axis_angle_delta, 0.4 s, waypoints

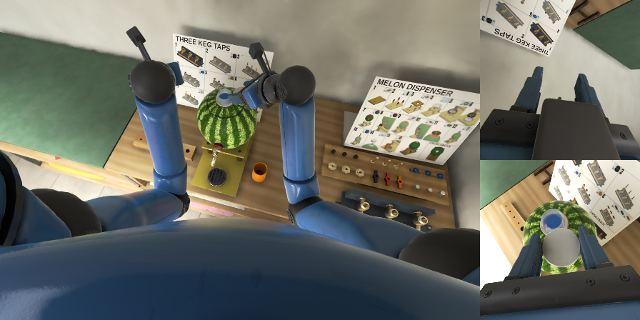R 516 43 376, 49 53 -69, 76 -65 3, 53. L 523 251 417, 72 27 -64, -37 93 -3, 50. Base. Camera 90 6 864, 40 4 -91, 9 -100 0

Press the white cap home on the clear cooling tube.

right position: -0.3 1.3 -0.6; rotation: 0.62 0.75 0.23 2.2; gripper: 4.7
left position: 0.0 0.0 0.0
base: 0.0 0.0 0.0
